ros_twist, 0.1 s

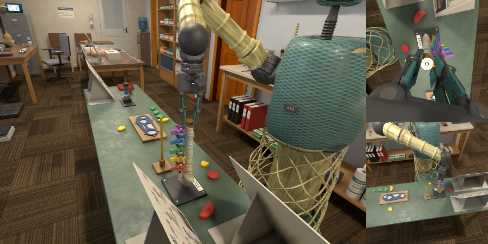R 700 -95 1040, 1 0 -100, 78 -63 0, 25. Base. Camera 1103 365 1316, -57 -70 -44, -78 62 3

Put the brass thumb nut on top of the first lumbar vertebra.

twist: {linear: {x: -0.004, y: -0.001, z: -0.002}, angular: {x: 0.04, y: 0.05, z: -2.00}}
gripper: {position: 0.015}
cmd_vel: {linear: {x: 0.000, y: 0.000}, angular: {z: 0.00}}
